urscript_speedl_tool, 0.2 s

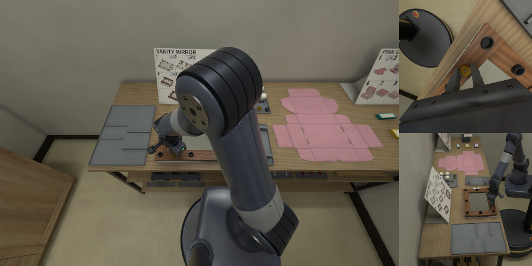R -111 656 300, 0 100 0, -81 0 59, 27. Base. Camera 1515, 0 85 53, 100 0 0

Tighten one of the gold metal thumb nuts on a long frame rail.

speedl(in_tool([0.002, -0.001, -0.001, 0.00, 0.03, 2.14]), a=5)
rq_move(225)
set_base([0.000, 0.000, 0.00])
